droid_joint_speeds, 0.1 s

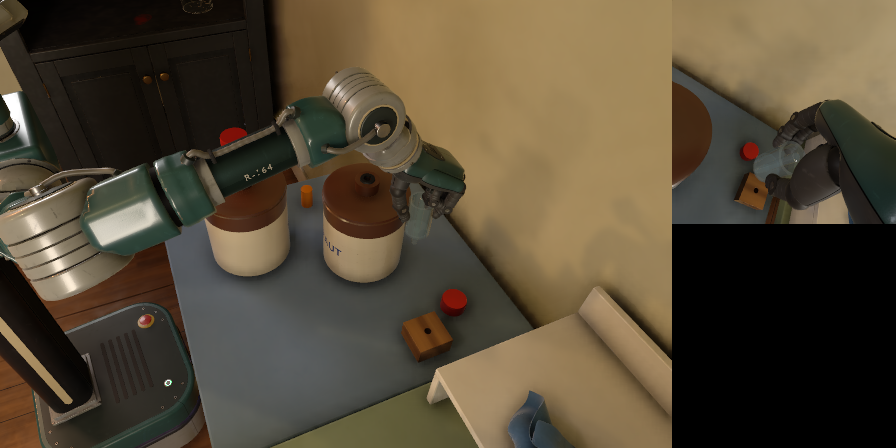R joints -17 126 21 71 118 -64 7, 554 -486 1009, 0 0 -100, 98 -18 0, 29, tips 15 24 124, 24 67 125, 6 69 125, -10 43 56, -22 42 51. Torso joints 444. Camera 201 -848 1491, 35 59 -72, 87 -50 1

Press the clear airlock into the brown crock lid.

[0.07, 0.19, 0.06, 0.23, 0.01, -0.03, 0.34, 0.86, 0.000, 0.000, 0.000, 0.000, 0.000, 0.000, 0.000, 0.000, 0.000, 0.000, 0.000, 0.000, 0.000, 0.000, 0.000, 0.000]
